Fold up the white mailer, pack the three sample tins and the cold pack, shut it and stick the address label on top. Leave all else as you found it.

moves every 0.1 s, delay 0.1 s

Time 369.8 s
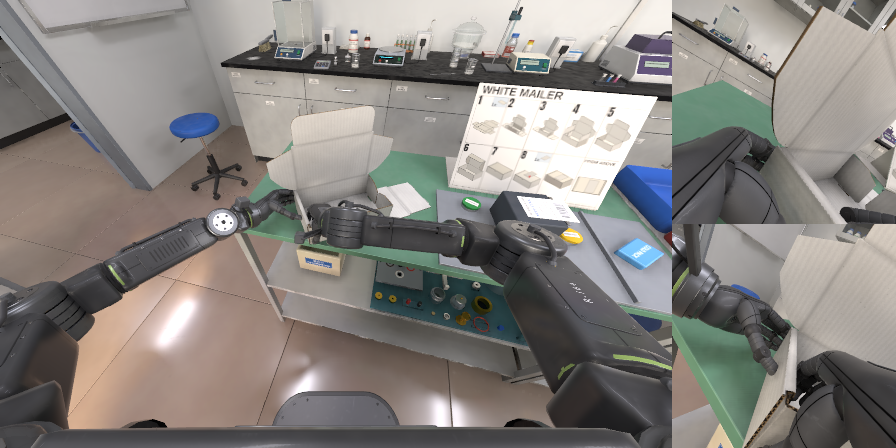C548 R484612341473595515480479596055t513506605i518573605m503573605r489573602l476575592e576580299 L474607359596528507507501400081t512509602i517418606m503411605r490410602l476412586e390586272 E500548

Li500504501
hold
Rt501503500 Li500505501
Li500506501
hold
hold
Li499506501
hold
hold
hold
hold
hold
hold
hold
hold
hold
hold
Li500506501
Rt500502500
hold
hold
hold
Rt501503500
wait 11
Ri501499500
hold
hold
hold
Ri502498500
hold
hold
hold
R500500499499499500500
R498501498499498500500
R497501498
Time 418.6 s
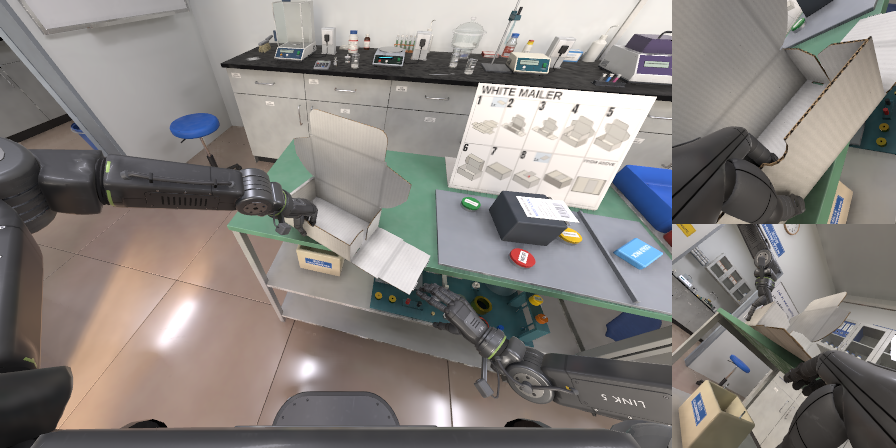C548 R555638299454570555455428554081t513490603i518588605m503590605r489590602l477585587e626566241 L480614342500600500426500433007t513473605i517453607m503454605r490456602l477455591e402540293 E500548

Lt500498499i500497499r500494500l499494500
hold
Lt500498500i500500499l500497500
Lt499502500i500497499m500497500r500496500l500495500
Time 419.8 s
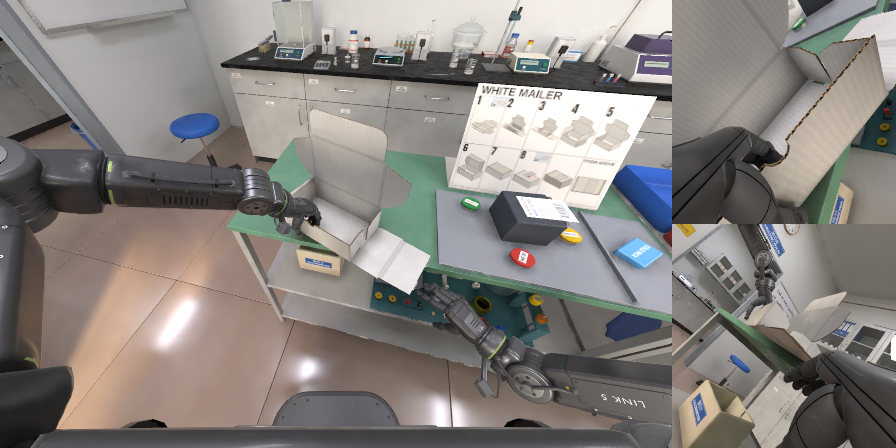C548 R555638299454570555455428554081t513490603i518588605m503590605r489590602l477585587e626566241 L480614342500600500427500432029t512482604i517440605m503439605r490439602l477437592e403540293 E500548

L502501504500493500500t500508500i500493500m500493500r500493500l500493500
L503502505500493500500t500502500i500498500m500498500r500498500l500498500
L504502505500493500500t501507500i500493500m500493500r500493500l500494500
L504503505500494500500t501502500i500498500m500498500r500498500l500498500
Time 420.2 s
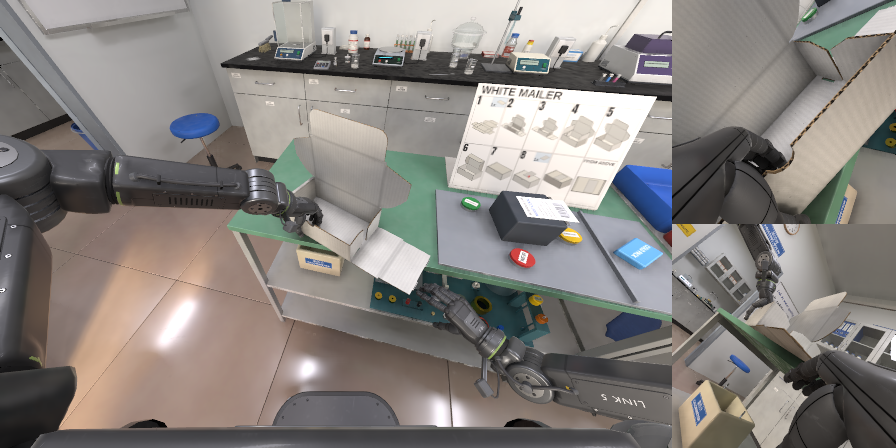C548 R555638299454570555455428554081t513490603i518588605m503590605r489590602l477585587e626566241 L481615344500600500433500426041t512487604i518434605m503434605r490433602l477431592e404541294 E500548

L503502505500495500500t500508500i500493500m500493500r500493500l500493500
L503502504500496500500t500513500i500489500m500490500r500490500l501493499
Lt500514500i500490500
Lt500511499m500494500l500496498
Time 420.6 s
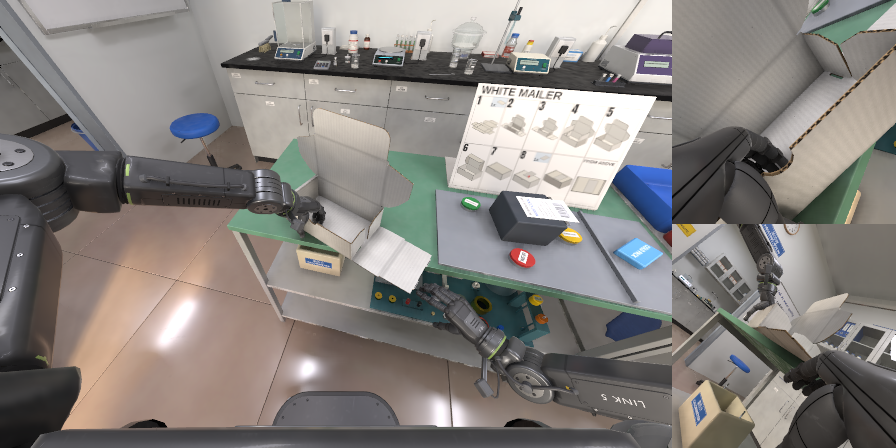C548 R555638299454570555455428554081t513490603i518588605m503590605r489590602l477585587e626566241 L482616346500600500436500423061t512498604i518425605m503425605r490424602l477424591e406542295 E500548

hold
L499500500
Lt501500500
Lt501498501
L499501499t500497501
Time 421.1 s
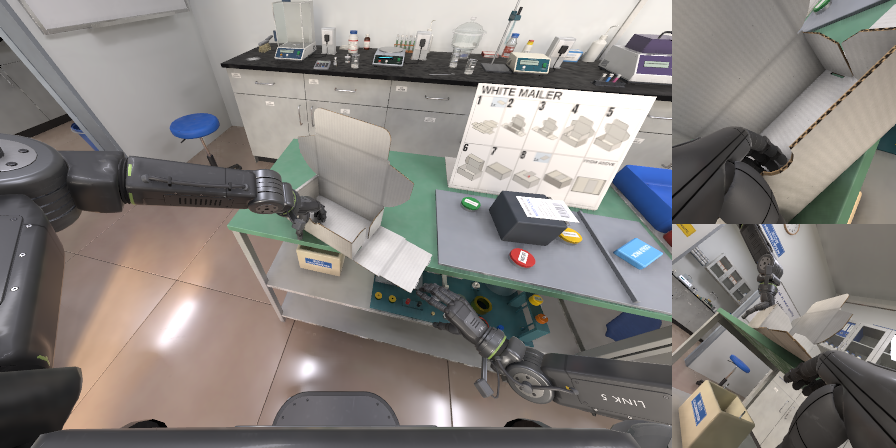C548 R555638299454570555455428554081t513490603i518588605m503590605r489590602l477585587e626566241 L482616346500600500437500423071t513505604i518421605m503421605r490421602l478423591e406542296 E500548

L499504499t500497501
L500506499t500497500
L500507499t500497500
L499507499i500502500m500501500r500501500l499499500
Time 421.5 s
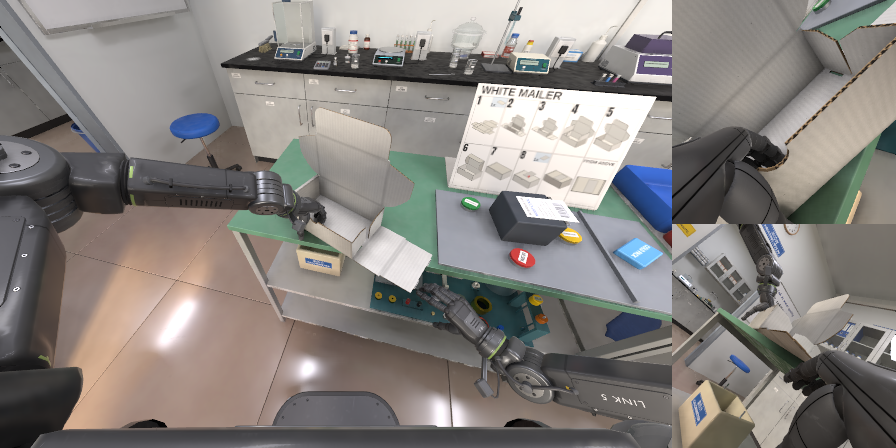C548 R555638299454570555455428554081t513490603i518588605m503590605r489590602l477585587e626566242 L482617346500600500437500423067t513501604i518421605m503422605r490421602l477423591e406543296 E500548

L499508499t500493501i500505500m500502500r500506500l499503501
L499509499
L499509499t500493501i500507501m500504501r500506500l500504501
Lt500497500i500506501r500504500l500503500
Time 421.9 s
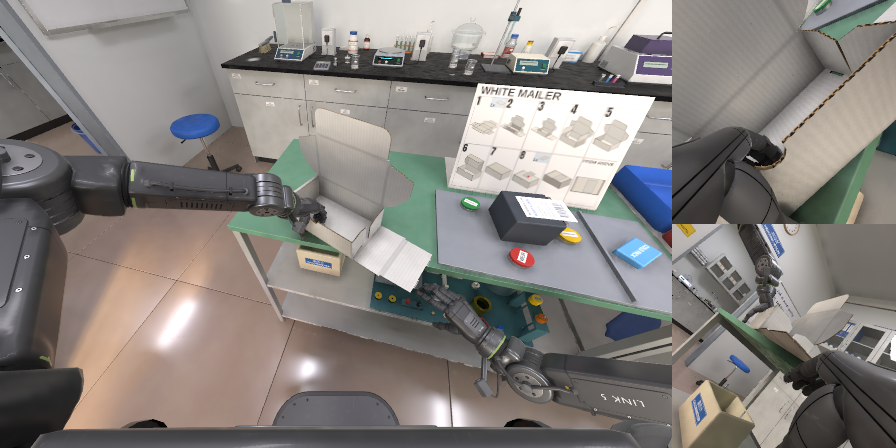C548 R555638300454570555455428554081t513490603i518588605m503590605r489590602l477585587e626566242 L482617347501600502437502423060t513495605i518422605m503423604r490427602l477426592e406544296 E500548

L499510499t499500500i500505501
Lt499502499i500504500m500502501
hold
L498511498t500503500i500503500
hold
Lt500502500
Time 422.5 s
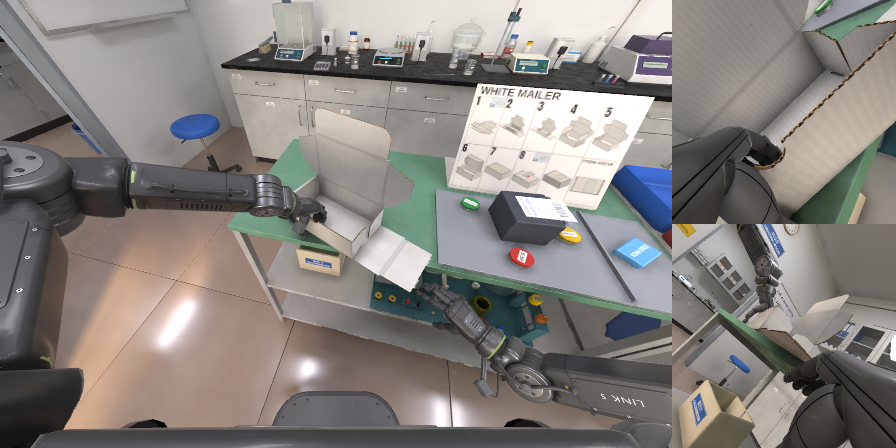C548 R555638300454570555455428554081t513490603i518588605m503590605r489590602l477585587e626566242 L482617347502600502437503423062t513497605i517423605m503423604r490430602l477428592e406544297 E500548

hold
Li500502501
hold
Lt500501500
Li500503500
Li500499500m501499501r500491500l500492498
hold
Li500503500m500502501r500502500l500502500
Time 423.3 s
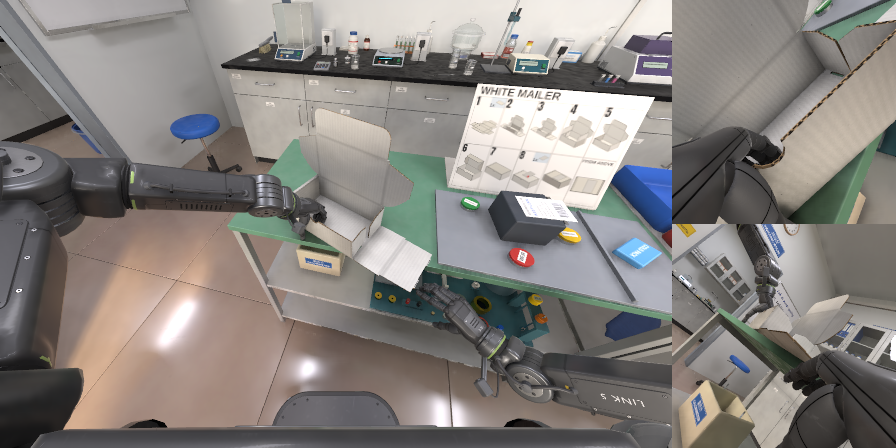C548 R555638300454570555455428554081t513490603i518588605m503590605r489590602l477585587e626566242 L482617347502600502437503423063t512498605i518422605m503423604r490425603l477424591e405544296 E500548

Li500500501m500499502r500498500l500499500
R499500501 Ll500497499
R495500502 Li500503501m500502502r500505500l500503501
R490499504 Li500500501m500499501r500498499l500499500
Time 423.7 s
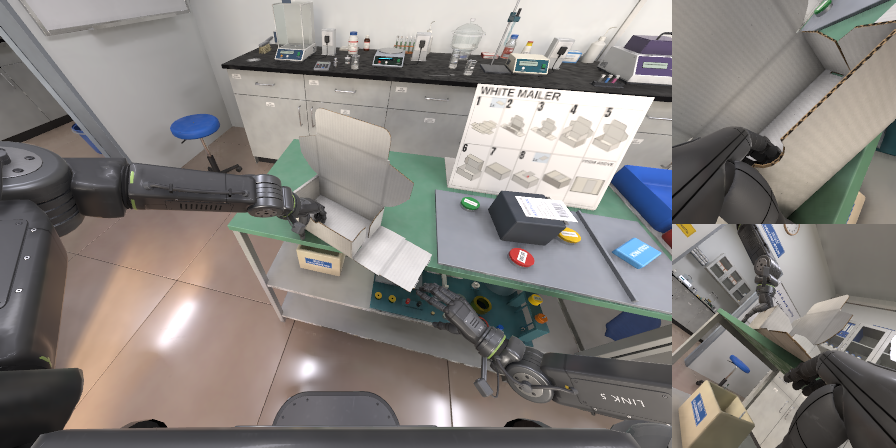C548 R555638300454570555455428554081t513490603i518588605m503590605r489590602l477585587e626566242 L482617347502600503437503423064t512499605i518422605m503422604r490422603l477421590e405544297 E500548

R483499507 Lt500501500i500499500
R478499509500501500500
R476498511 Lr500498500
R478496511 Lm501499502
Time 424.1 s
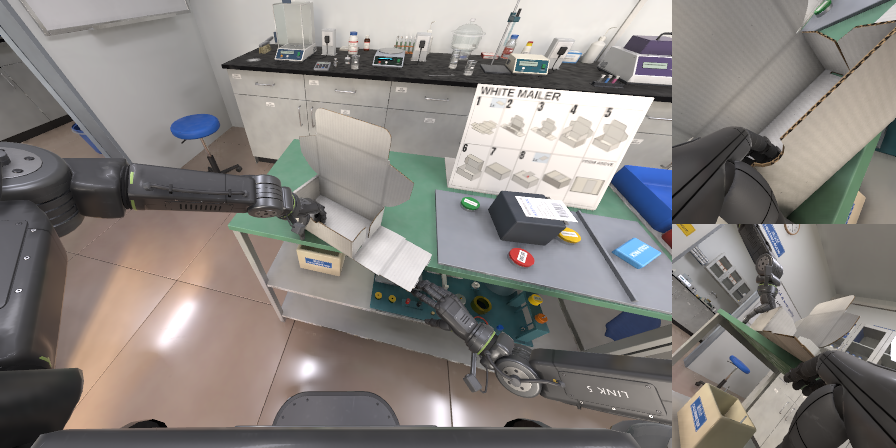C548 R550638302454570555456428554081t513490603i518588605m503590605r489590602l477585587e626568245 L482617347502600503437503423065t512500605i518422605m503422604r490421602l477422590e405544297 E500548

R486489508
R495482505
R501476502 Lm501498502
R502473501499501499500
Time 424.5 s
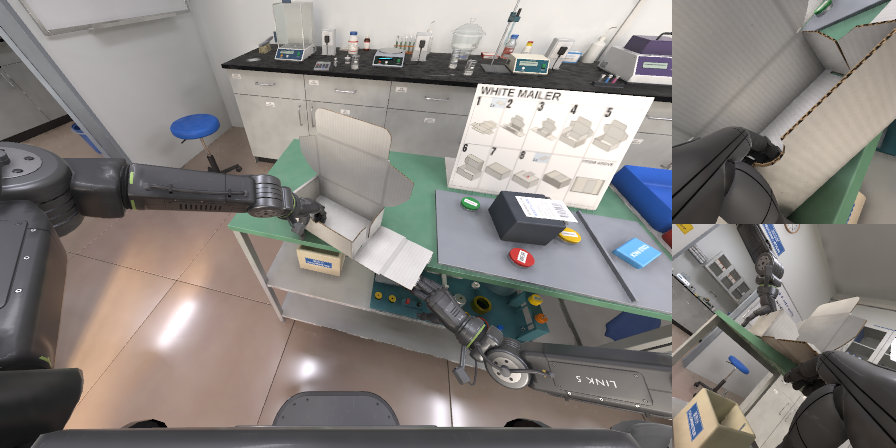C548 R546633304455570555456429554081t513490603i518588605m503590605r489590602l477585587e626568246 L482617347502600503437503423065t512500605i518422605m503422604r490421602l477421590e405544296 E500548

R502472501497502498500
R502472502496503497500
R501471503495502496500
R499471504494500495500 Lm500497503
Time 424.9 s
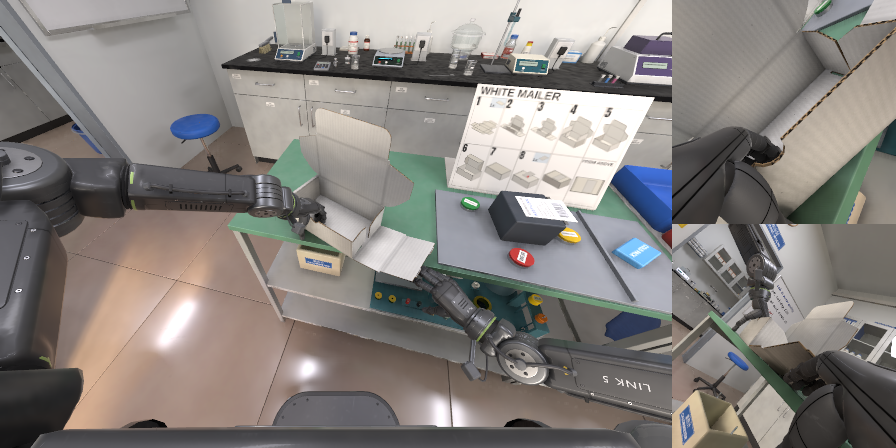C548 R547624305459574554455432558081t513490603i518588605m503589606r489590602l477585587e627562240 L482617347502600503437503423065t512500605i518422605m503422604r490421602l477421590e405544297 E500548

R498471505494498495500
R497472506494496496500m501501499
R496472508495495496500 Li500499500
R495473510495495496500
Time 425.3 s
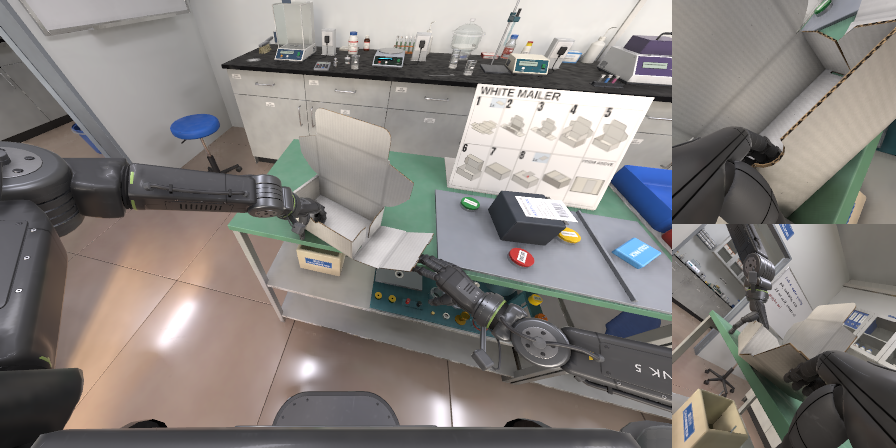C548 R546614306461579547449439561081t513490603i518588605m504589605r489590602l477585587e628557235 L482617347502600503437503423065t512500605i518421605m503422605r490421602l477421590e405544297 E500548

R494473511495495496500
R492474512495495496500 Lm500496503
R490475513495495496500
R489477513495495496500
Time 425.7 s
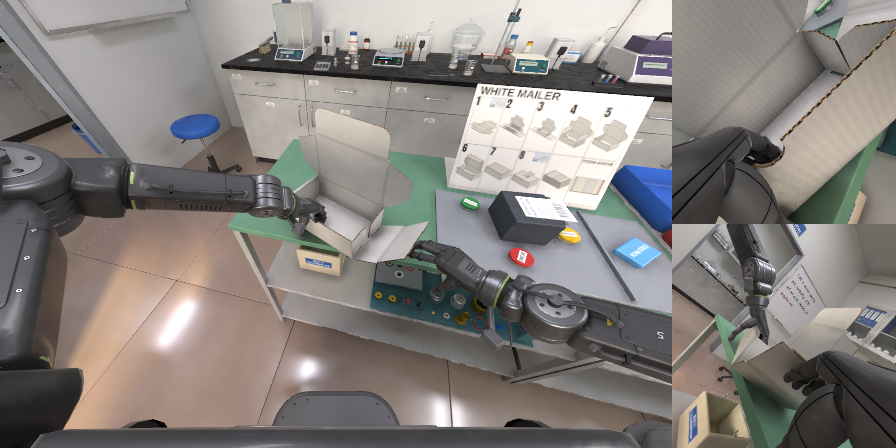C548 R544606310463584540443445562081t513490603i518588605m504589605r489590602l477585587e628555235 L482617347502600503437503423066t512500605i518421605m503422605r490421602l477421590e405544297 E500548

R488478514495495495500m499502500 Li500501500m500495503
R488479514494495494500
R489481513494495495500
R491485511495495496500
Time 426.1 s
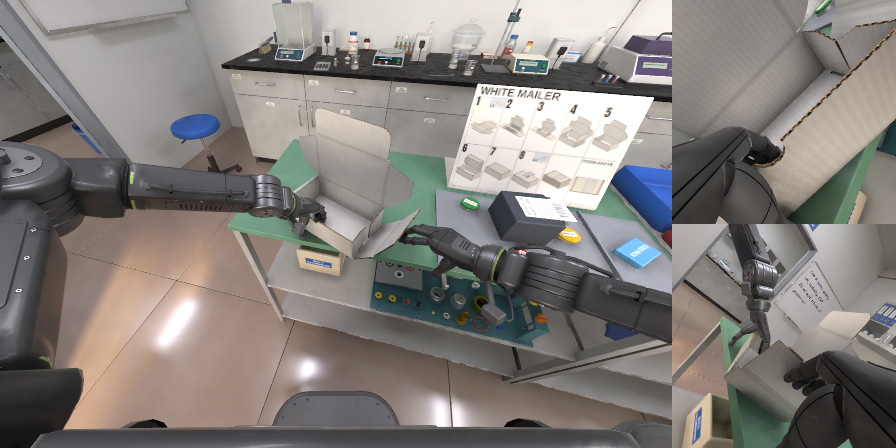C548 R541599314467588533437453562081t513490603i518588605m503590605r489590602l477585587e628557240 L482617347502600503437503423065t512500605i518422605m503422605r490421602l477421590e405544297 E500548

R493491507497496497500 Lm500494503
hold
R498499502499499499500
hold
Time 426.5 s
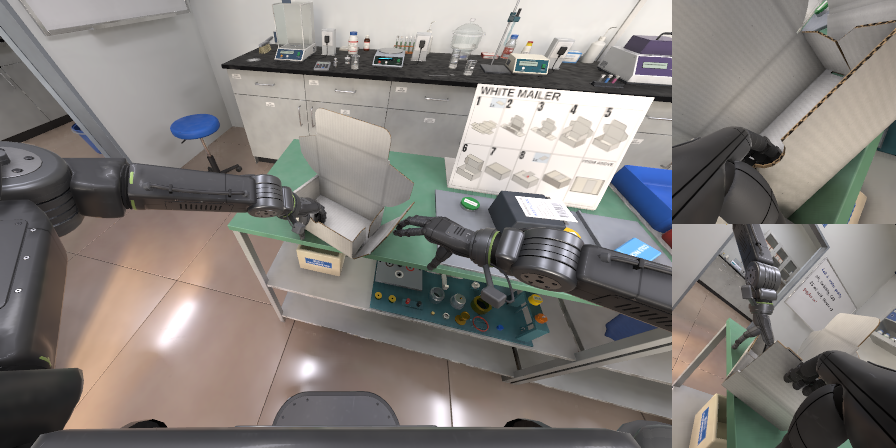C548 R539597315468590530433456561081t513490603i518588605m503590605r489590602l477585587e627558243 L482617347502600503437504423065t512500605i518422605m503422605r490421602l477421590e405544297 E500548

Lm500493502
hold
R499500501
R498498502 Lm500493502
R497497504499499499500m501501500
R496496505498498498500 Lm500493502
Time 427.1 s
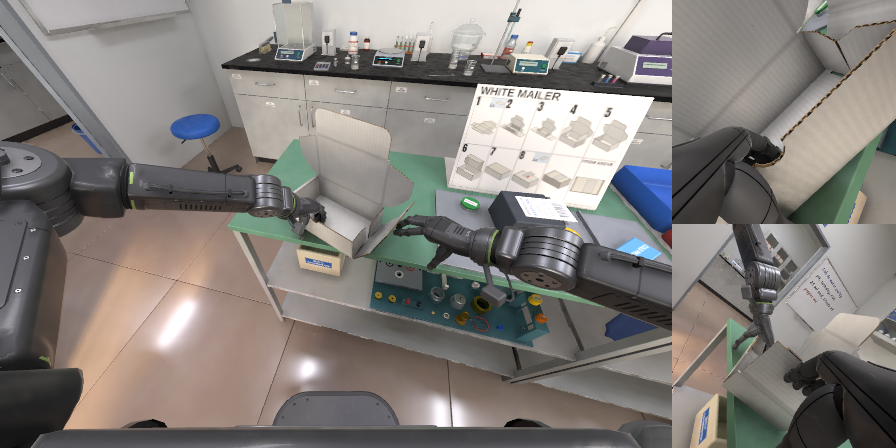C548 R539596315468590529433457561081t513490603i518588605m503590605r489590602l477585587e627558244 L482617347502600503437504423065t512500605i518422605m504422605r490421602l477421590e405544297 E500548

R496496505 Lm500492502
R496495505498498498500
R495495505
R495495506498499498500e498507509 Lm500492501
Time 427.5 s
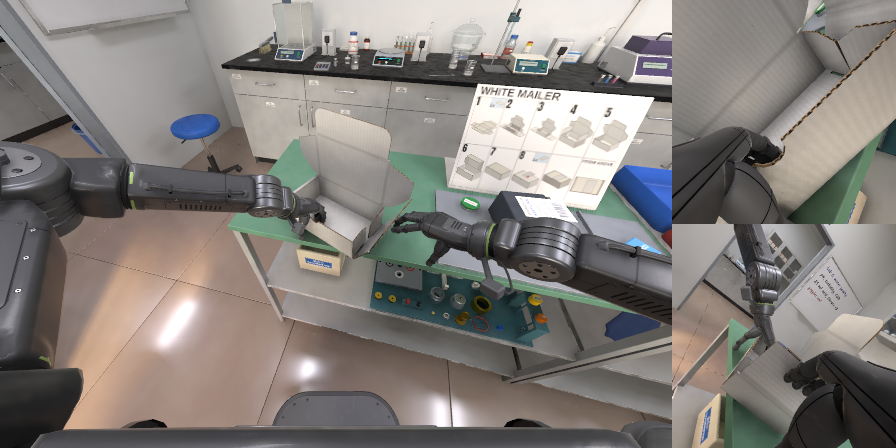C548 R538595317469591527431459560081t513490603i518588605m504590605r489590602l477585587e627559247 L482617347502600503437504423065t512500605i518422605m504422605r490421602l477421590e405544297 E500548

R495496506498499498500
R495496506498499498500
R494496506498499498500m499500500
R494496505499499498500
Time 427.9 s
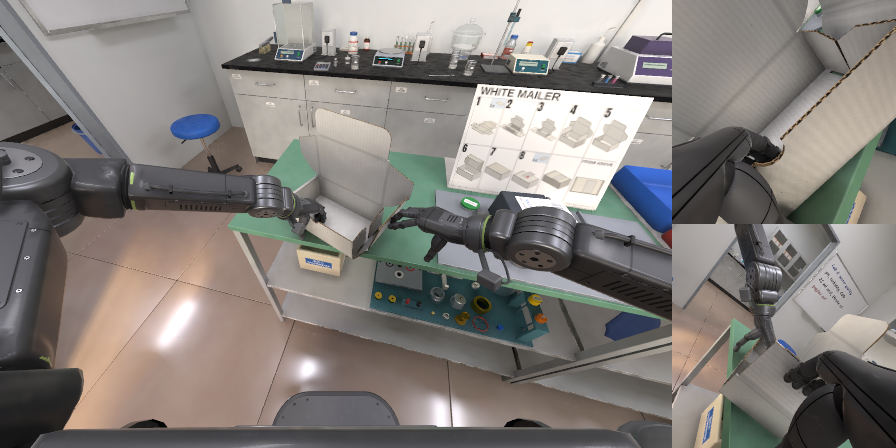C548 R537593318471593524430462560081t513490603i518588605m504590605r489590602l477585587e626562251 L482617347502600503437503422066t512500605i518422605m504421605r490421602l477421590e405544297 E500548

R494496505498499498500
R494496505498499498500 Lm499492502
R494496506498499498500
R495496506498499498500m501501499
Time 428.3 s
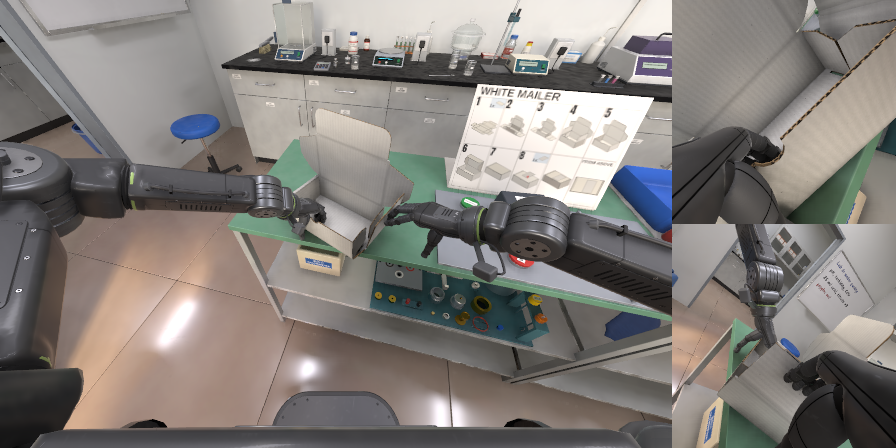C548 R535592319473594522428465560081t513490603i518588605m503589606r489590602l477586587e624563254 L482617347502600503437503422066t512500605i518422605m504421605r490421602l477421590e405544297 E500548

R495497505499499498500 Li500499500
R495497505499499498500
R494497506498499498500m500502500
R494497506498499498500m500502500
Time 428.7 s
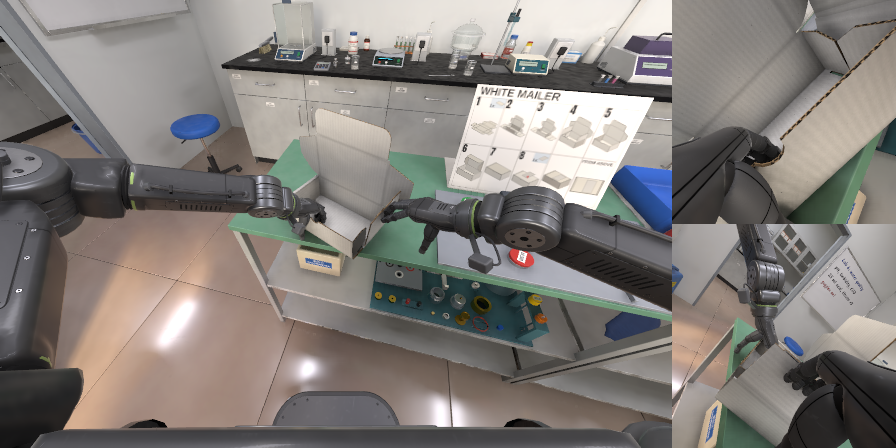C548 R533591321475595520427468560081t513490603i518588605m504589605r489590602l477586587e623564258 L482617347502600503437503423066t512500605i518421605m503421605r490421602l477421590e405544297 E500548

R494497507498500498500 Lm499491503
R494497506498500498500 Li500501500
R494497506498500498500
R494498506498499498500
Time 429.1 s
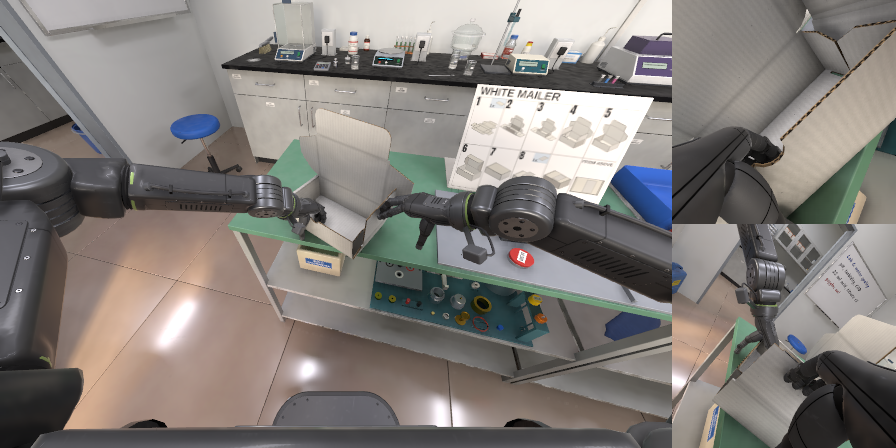C548 R531590323477596518426471560081t513490603i518588605m504590605r489590602l477586587e621565262 L482617347502600503437504423066t512500605i518421605m503422605r490421602l477421590e405544297 E500548

R494498507499499498500 Lm500491502
R494498507499499498500
R494499506499500498500
R494499506498500498500 Lm499490501
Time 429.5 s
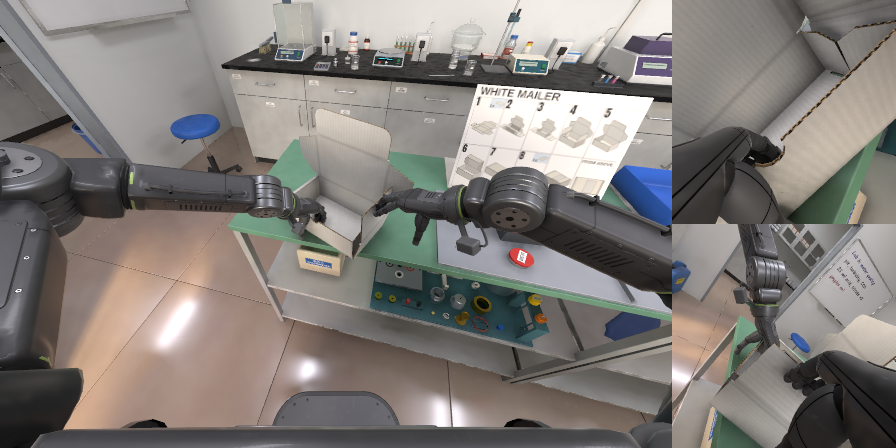C548 R530589324479596516424473560081t513490603i518588605m504590605r489590602l477586587e619566266 L482617347502600503437504423066t512500605i518422605m503422606r490421602l477421590e405544297 E500548

R494499506
R494499506499500498500
R494500506499500498500m499501500
R494500506
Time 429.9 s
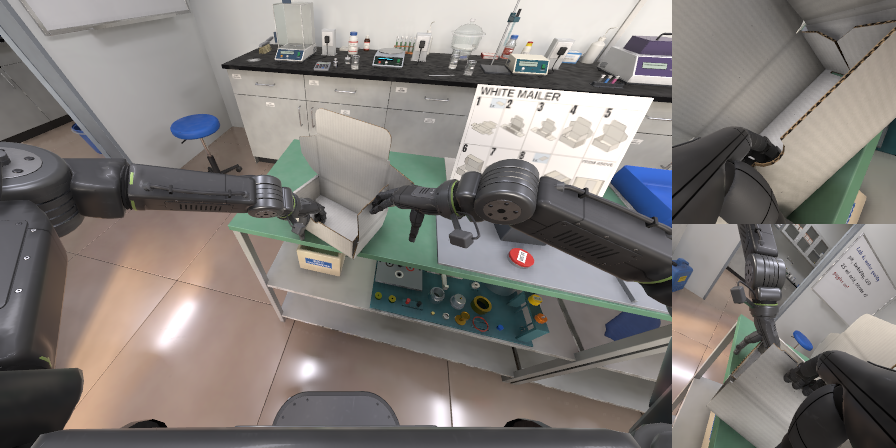C548 R528588326481597515424476560081t513490603i518588605m504590605r489590602l477586587e617567270 L482617347502600503437504423066t512500605i518422605m503421605r490421602l477421590e405544297 E500548

R494500506499500499500
R494500506499500499500
R494501506499500499500
R494501506499500499500
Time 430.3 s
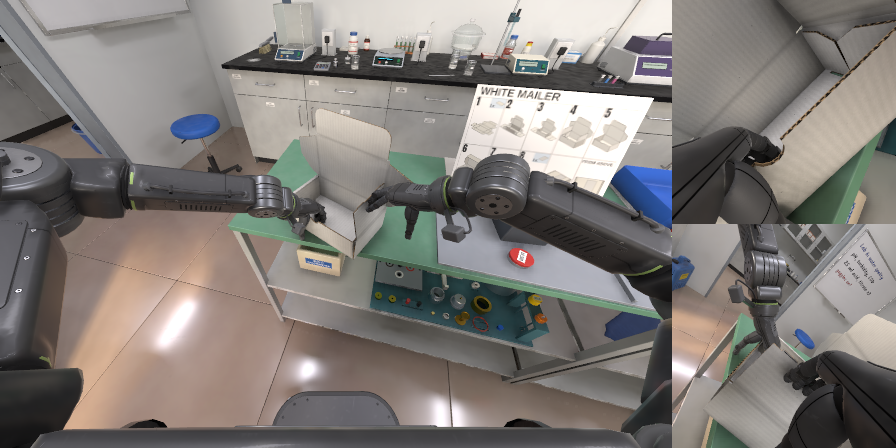C548 R526588327482597514423478560081t513490603i518588605m503590605r489590602l477586587e615567273 L482617347502600503437504423066t512500605i518422605m503421605r490421602l477421590e405544297 E500548

R494501506499500499500
R494501506499500499500m500501500
R493501506499500499500
R493501505499500498500
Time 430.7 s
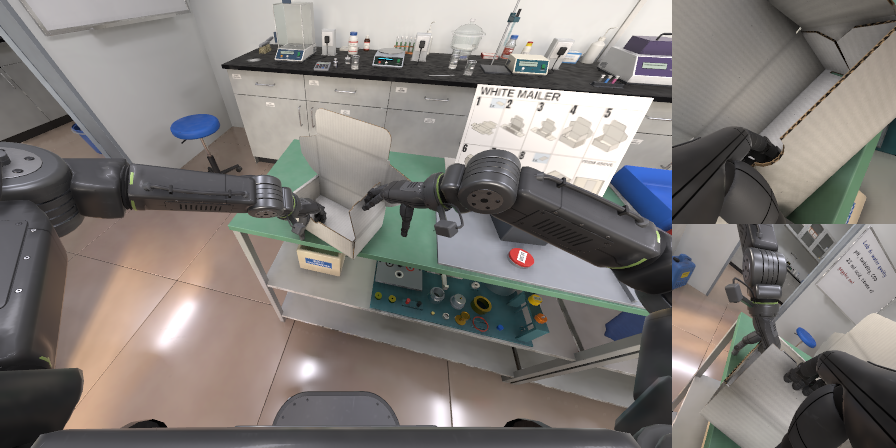C548 R524588329483598513423479560081t513490603i518588605m503589606r489590602l477586587e613568276 L482617347502600503437504423066t512500605i518422605m503421605r490421602l477421590e405544297 E500548

R494502506
R494502506499500498500
R494503506i500502499m501503499
R494503506498500499500
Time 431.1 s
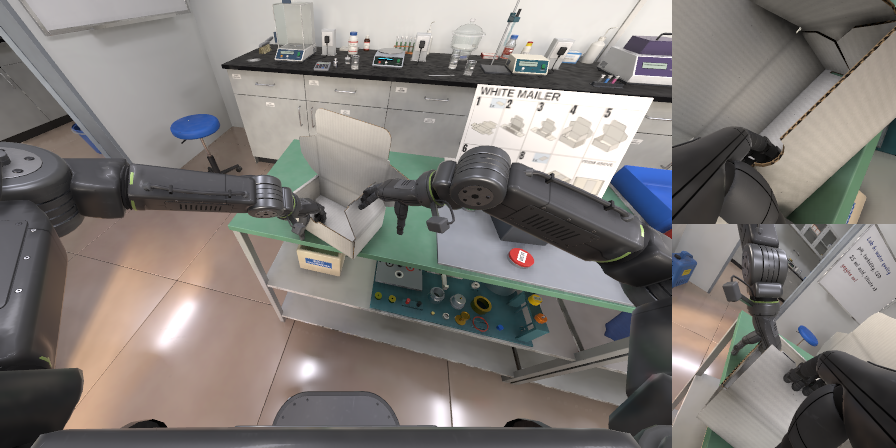C548 R522589330485598512423481561081t513490603i518588605m503588606r489590602l477586587e611568279 L482617347502600503437503423066t512500605i518422605m503421605r490421602l477421590e405544297 E500548

R494503506498500499500i500503499
R493504506498500498500i500503499m500505499
R493504505i500502499
R493504505499500498500m500505499
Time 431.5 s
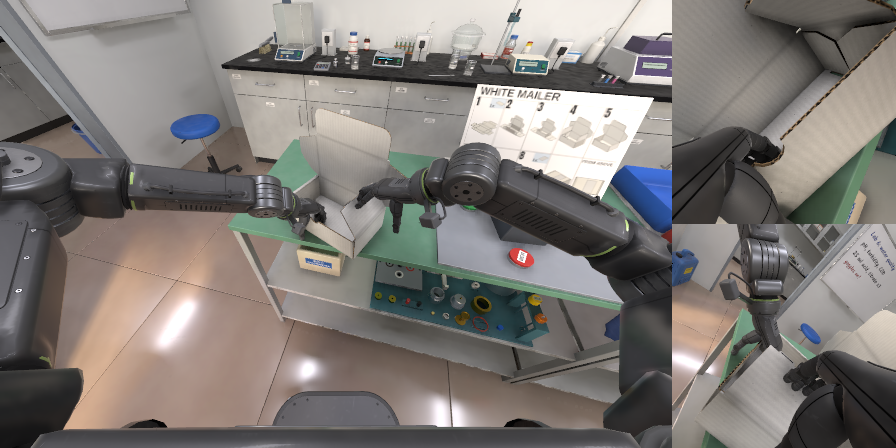C548 R521589332487599510423483561081t513490603i518588604m504588605r489590602l477586587e609569281 L482617347502600503437503423066t512500605i518422605m503421605r490421602l477421590e405544297 E500548

R494505505m500505499
R495506505499500498500m500505499
R495506505m500505499
R495506505498500498500
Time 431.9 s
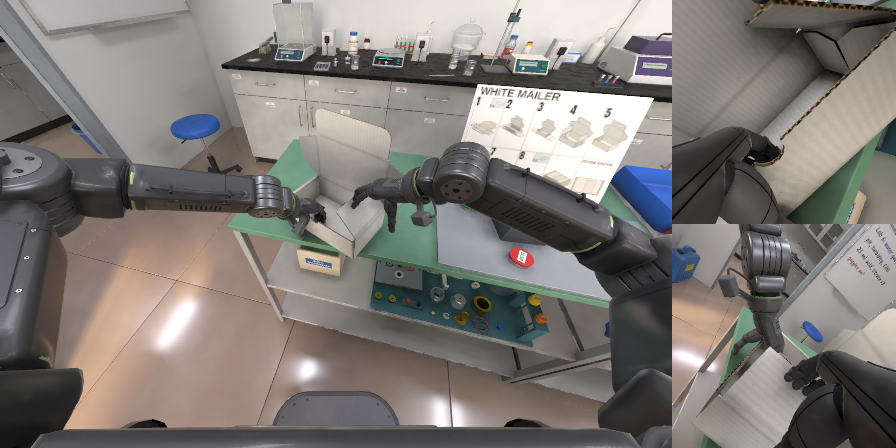C548 R518591333489599509422486561081t513490603i518589604m503590605r489590602l477587587e607569284 L482617347502600503437503423066t512500605i518422605m503421605r490421602l477421590e405544297 E500548

R496506505
R496506504
R496507504499500499500m500503500
R496507504499500498500
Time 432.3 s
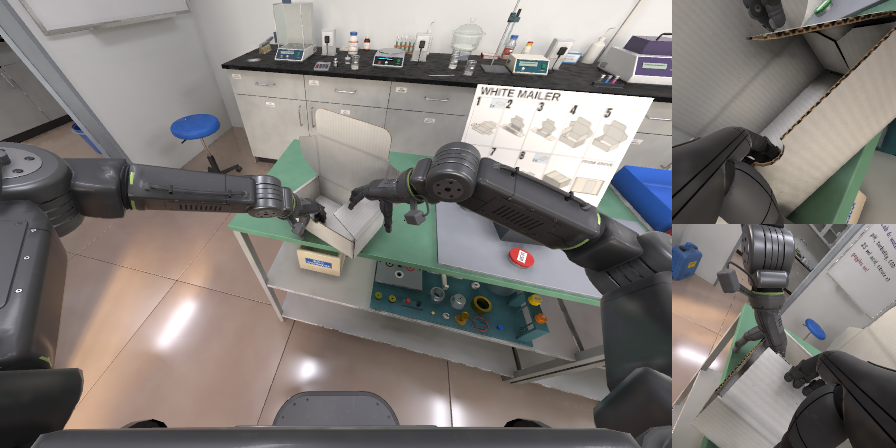C548 R517593334490599508422487561081t513490603i518589604m504591604r489590602l477587586e605570285 L482617347502600503437504423066t512500605i518422605m503421605r490421602l477421590e406544297 E500548

R497507504498500498500
R497506503m500501500 Lm500490502
Rm499500501
hold
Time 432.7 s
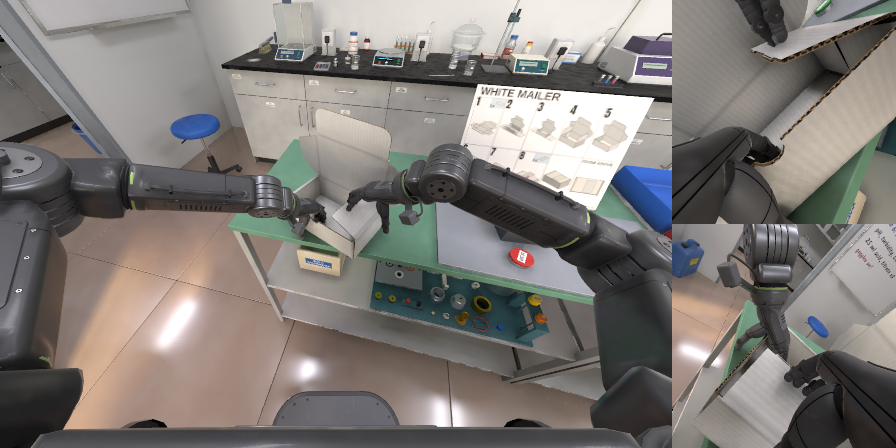C548 R516595335492599506422490562081t513490603i518589604m504592605r489590602l477587586e604570286 L482617347502600503437504423066t512500605i518422605m504421605r490421602l477421590e406544297 E500548

Rm500499501
Rm500499500 Lm499490501
hold
Rm500498500
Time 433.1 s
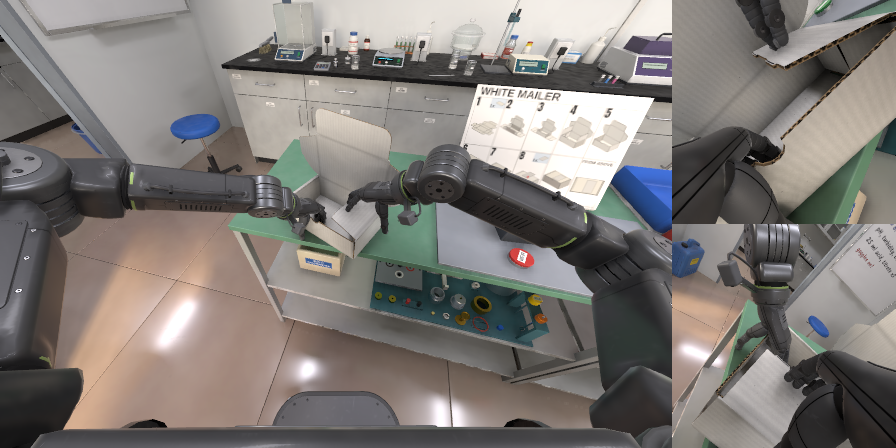C548 R516595335492599506422490562081t513490603i518589604m503592606r489590602l477587586e604570286 L482617347502600503437504423066t512500605i518422605m504421605r490421602l477421590e406544297 E500548

R500502502499500499500
R500503503498500497500t500501500i500499501m500496500r500499500l499500500
R500505505497500496500m500496500l499500500
R500506506496500495500t500502500i500498501m500495500r500498500l500499500
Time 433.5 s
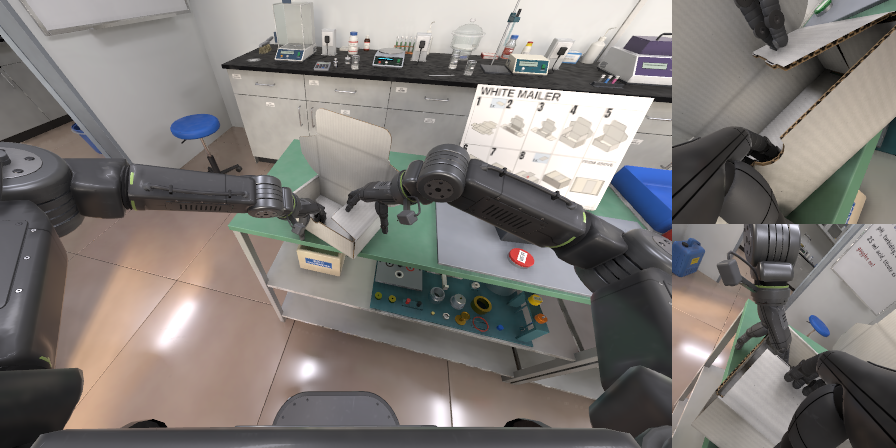C548 R516595335493600505422492562081t513490603i518589604m503590605r489589602l476586587e603570287 L482617347502600503437503423066t512500605i518422605m504421605r490421602l477421590e406544297 E500548

R499508507496500494500m500496501l500501500 Lm499491502
R499508507496500495500t500503501i500497501m499494501r500497500l501500500
R499509507497500496500l500501500
R498509506t499504501i500499500r500499500
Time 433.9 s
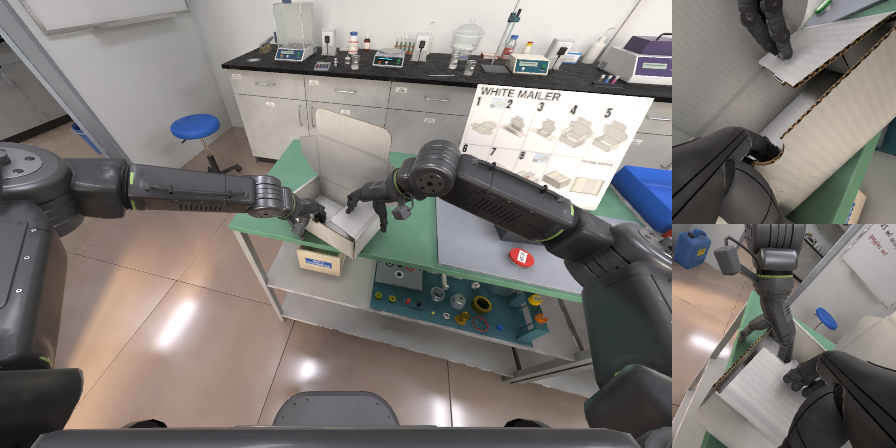C548 R516597337498600501421498562081t513492604i518587605m504586605r489587602l477585587e600570289 L482617347502600503437503423066t512500605i518422605m504421605r490421602l477421590e406544297 E500548

R498509505i500497500m500498500r500497500l500498501
R497509503t500503501i500501500m500500499r500495500l500497502
R497509503t500511501i500496501m500498500r500495500
R497509503t501518501i500492502m500496500r500495500l500497501
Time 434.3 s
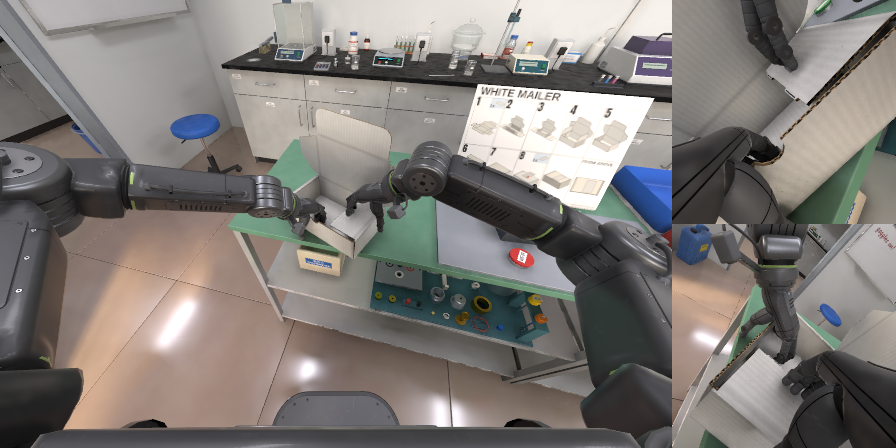C548 R515600338500600500421500562074t513497605i518585605m503582605r489582602l477582589e598571291 L482617347502600503437503423066t512500605i518422605m504421605r490421602l477421590e406544296 E500548

R498509503t501522500i500488502m500494500r500497500
R498510502t501520499i500491501m500494500r500498500l500498501
R499510501t500514498i500493500m500495500r500497500l500498501 Lm498491503
R500511501t501516497i500493499m500496500
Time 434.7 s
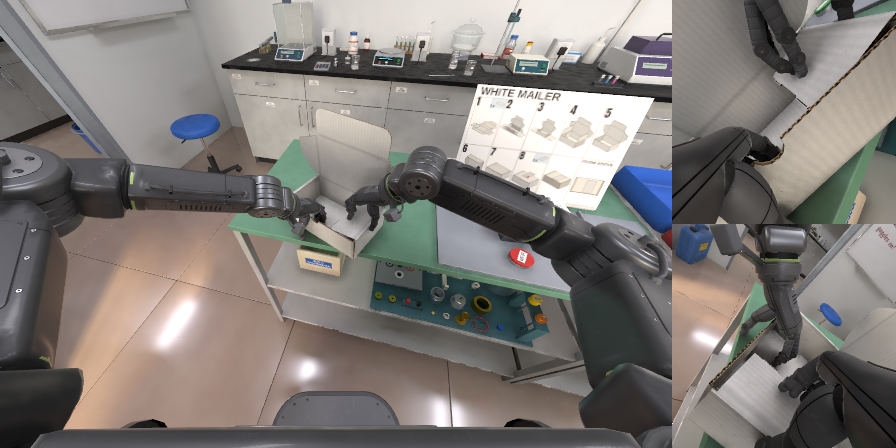C548 R514602339500600500421500562048t513514606i518574608m503575605r489578602l477579590e598572291 L482617347502600503437503423066t512500605i518422605m503421605r490421602l477421590e406544297 E500548

R500512501t501518495i500491498m500494499r500497500l500498501
R500512502t502521494i500487497m500491499r500493500l500493501
R500512502t502522494i500486497m500491499r500491500l500491501
R499513502t502522494i500488497m500491499r500490500l500490500 Lm500490501
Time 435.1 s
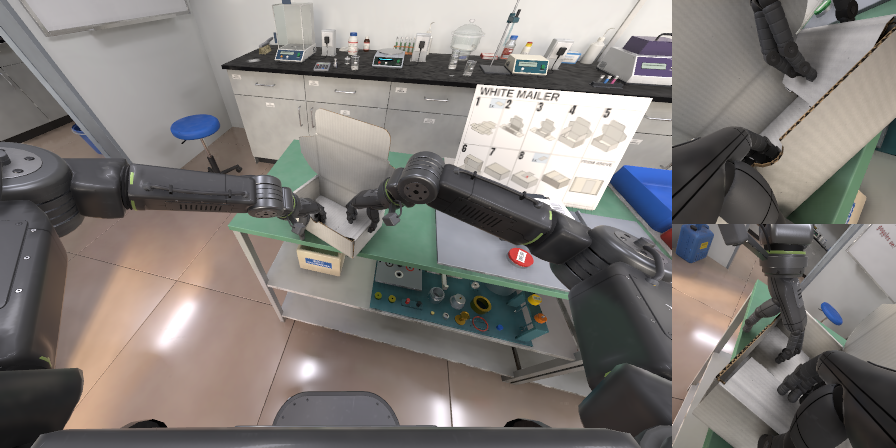C548 R515605339500600500421500562039t513517604i518568607m503569604r489574602l477576591e598573291 L482617347502600503437504423066t512500605i518422605m502421606r490421602l477421590e405544297 E500548

R499514502t501518496i500493499m500493500r500491500l500492500
R499514502t501511498i500498500m500497501 Lm501491501
R499513501t501508499i500502501m500500501
R500512500t501509498i500504500 Lm501491501
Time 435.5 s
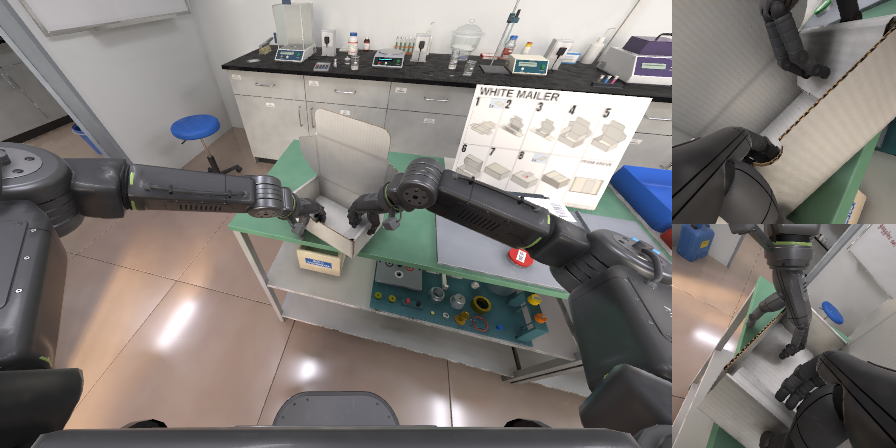C548 R515607339500600500421500562029t513519604i518560605m503561604r490563602l477564592e598574290 L482617347502600503437504422066t512500605i518422605m503421606r490421602l477421590e405544297 E500548

R501512500t502517495i500498499m500499499r500499500
R502511499t502524493i500492499m500496499 Lm500491501
R503511499i500492499m500495499
R503511499t502523493i500490498m500493499r500496500l500496500
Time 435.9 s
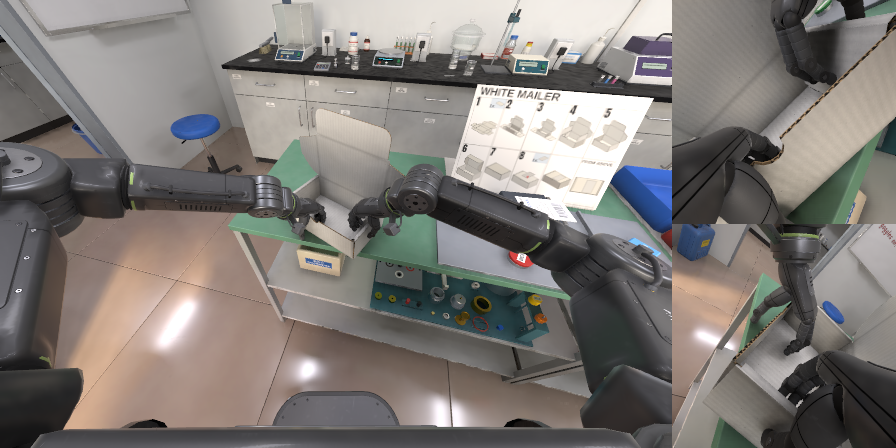C548 R516610338500600500421500562025t512523603i518560605m503561604r490561602l477563592e599576288 L482617347502600503437504422066t512500605i518422605m503421605r490421602l477421590e405545297 E500548

R502511500t503521493i500490498m500492499r500495500l500494500
R502510500r500495500 Lm501492501
R502510500r500496499
R502510499i499491498r500495499
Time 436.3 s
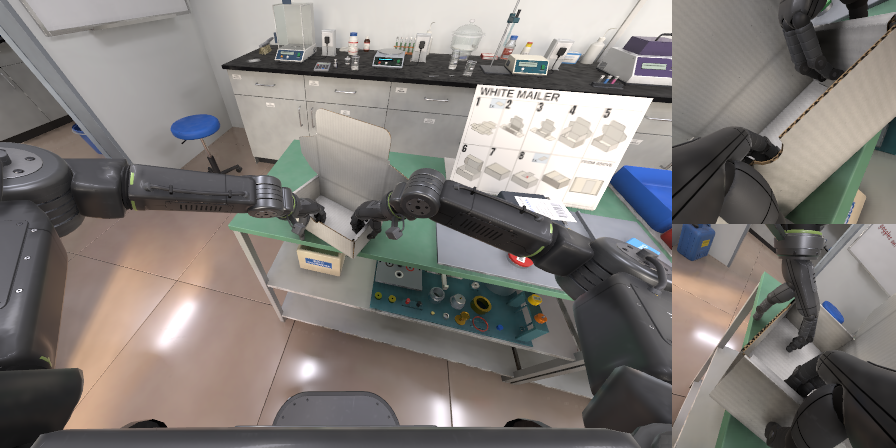C548 R517611337500600501421500562018t513527602i518558605m503558604r489558603l477558592e601576287 L482617347502600503437503422066t512500605i518422605m504420605r490421602l477421590e406545297 E500548

hold
Lm500493502
Lm500494502
Li500499500
L501512500
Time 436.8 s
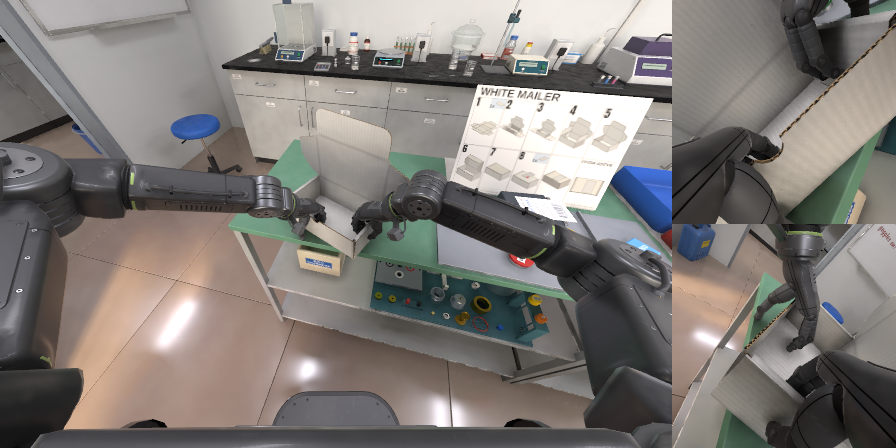C548 R517611337500600501421499562018t512528602i517558605m503558604r489558603l477557592e601576287 L482617347502600503437504422066t512500605i518421605m504420605r490421602l477421590e406545297 E500548

Lm499494502
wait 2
R502508500t503521492i500489497m501493498 Lm500494502
R502506500t503522491i500488497m501492498
R501505500t504524490i500486496m501490498r501495498l500498500
R501504500r501494498 Lm500494502
R501503500
R501502500
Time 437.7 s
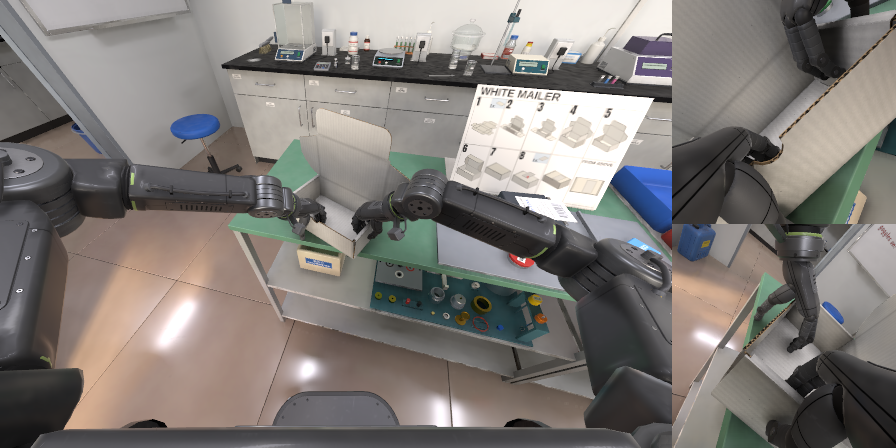C548 R517611336500600501421500562017t513529602i518558605m504558605r490558602l477556592e601576287 L483617347502600503437504422066t512500605i518421605m503421605r490421602l477421590e406545297 E500548

R500501500499500499500 Lm500494503
R500500500 Li500501500
hold
R500500500
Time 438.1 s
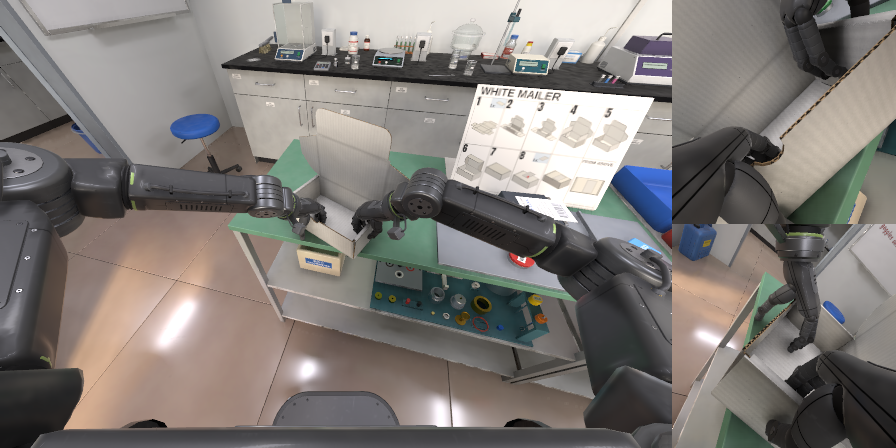C548 R517611336501600500421500561016t513529602i518557605m504557605r490557602l477556592e601576287 L483617347502600503437504423065t512500605i518422605m504422605r490421602l477421590e406544296 E500548

hold
Lm500492503
Rt503525488i499486496m500490497r500497499l500497500
hold
